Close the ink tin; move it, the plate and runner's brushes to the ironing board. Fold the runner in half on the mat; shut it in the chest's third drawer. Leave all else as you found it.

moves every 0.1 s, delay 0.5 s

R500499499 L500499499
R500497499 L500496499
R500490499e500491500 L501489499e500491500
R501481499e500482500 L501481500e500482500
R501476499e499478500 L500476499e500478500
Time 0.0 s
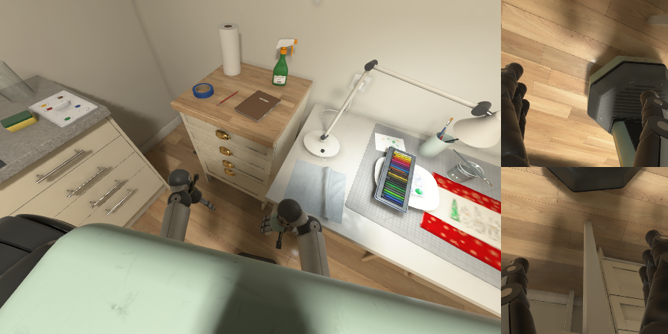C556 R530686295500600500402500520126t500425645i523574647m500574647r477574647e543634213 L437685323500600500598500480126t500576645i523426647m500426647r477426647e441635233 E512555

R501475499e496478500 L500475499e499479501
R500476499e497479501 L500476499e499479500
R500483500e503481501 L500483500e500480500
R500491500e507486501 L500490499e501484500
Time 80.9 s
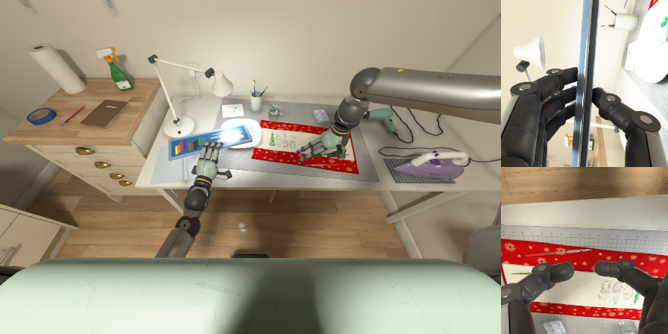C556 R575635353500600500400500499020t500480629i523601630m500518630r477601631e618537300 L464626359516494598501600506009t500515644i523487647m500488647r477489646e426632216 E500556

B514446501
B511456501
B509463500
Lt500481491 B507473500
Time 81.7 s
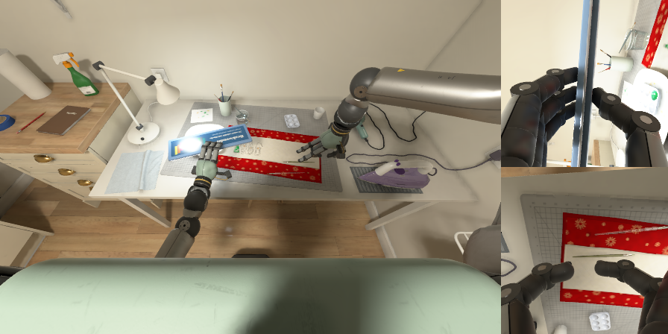C556 R573636353500600500400500499020t500480629i523601630m500518630r477601631e615537300 L463626358516494598501600506009t500515644i523487647m500488647r477489646e423632215 E500556

hold
hold
hold
Li500515493
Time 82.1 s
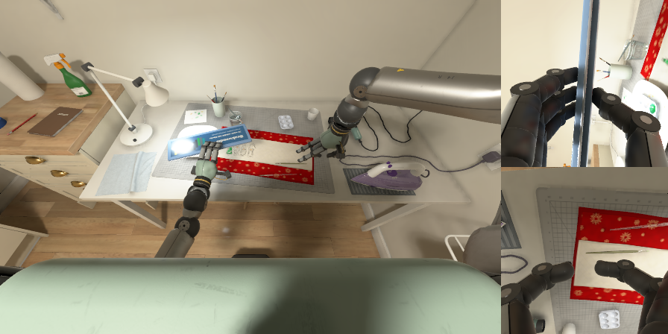C556 R573636353500600500400500499020t500480629i523601630m500518630r477601631e615537300 L463626358516494598501600506009t500515644i523488647m500489647r477489646e423632215 E500556

hold
Lt500481492
hold
L500499499500500500500
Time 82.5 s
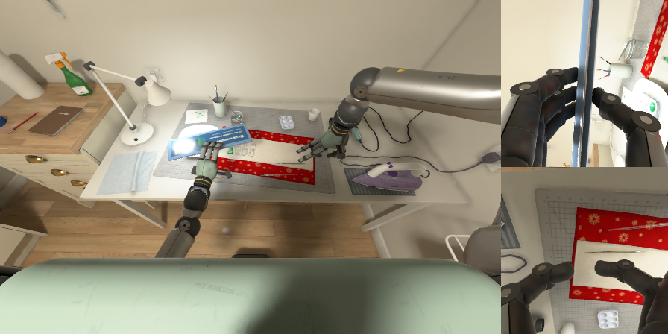C556 R574635353500600500400500499020t500480629i523601630m500518630r477601631e617537300 L464626359516494598501600506009t500515644i523488647m500489647r477489646e425632216 E500556

hold
hold
hold
hold
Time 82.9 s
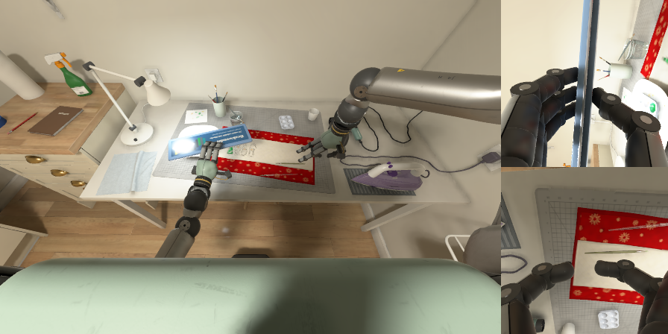C556 R574635353500600500400500499020t500480629i523601630m500518630r477601631e617537300 L464626359516494598501600506009t500515644i523488647m500489647r477489646e425632216 E500556

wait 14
Lm500513494
hold
hold
Li500516493
hold
R498502501500504500500
R495504503500508500500
R493507505500512500500
R492509507500516500500
R491511508501517500500
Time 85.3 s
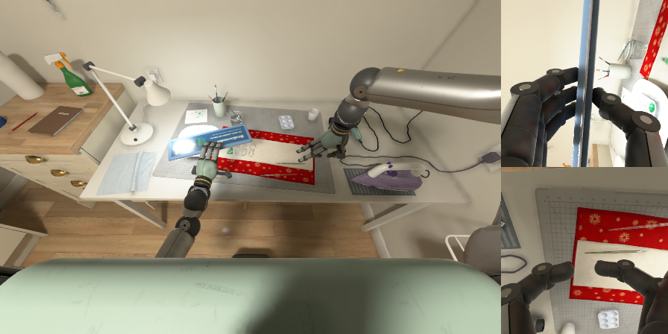C556 R574635353500600500400500499020t500480629i523601630m500518630r477601631e616537300 L464626359516494598501600506009t500515644i523488647m500489647r477490646e425632216 E500556

R490511508501517500500
R490511508500518500500
R490510508500518500500
R491510508501517500500
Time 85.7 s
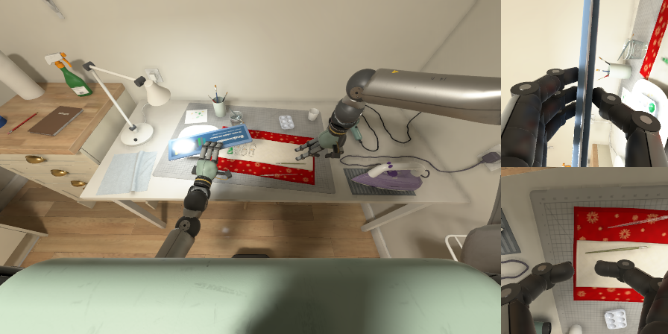C556 R572637355500600500400500510020t500480629i523601630m500518630r477601631e615539302 L464626359516494598501600506009t500515644i523488647m500489647r477490646e425632216 E500556

R491510508501517500500
R491510508500517500500
R491510508500517501500e487506509
R491511508501517501500e488507507
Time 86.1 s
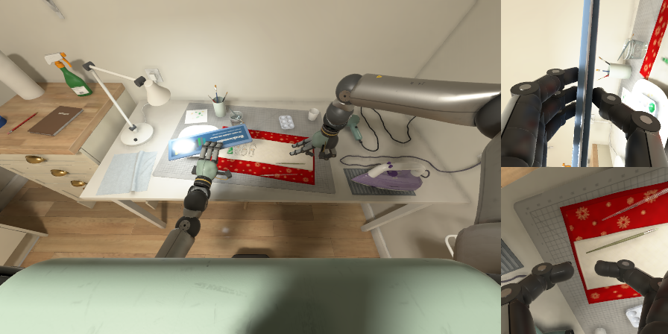C556 R568643359500600500406500535020t500480629i523601630m500518630r477601631e610543306 L464626359516494598501600506009t500515644i523488647m500489647r477490646e425632216 E500556

R491510508501517500500 Li500516492
R491510507500517500500
R491510508500517500500
R491511508501517500500
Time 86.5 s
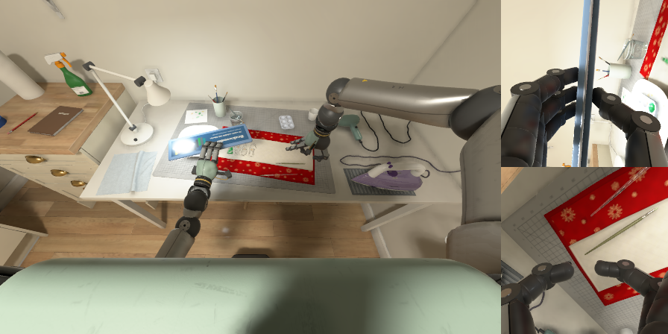C556 R565648363500600499419501559020t500480629i523601630m500518630r477601631e605547309 L464626359516494598501600506009t500515644i523488647m500489647r477490646e425632216 E500556

R491511508501517500500
R491511507500517500500
R491510508500517500500
R492510508501517500500
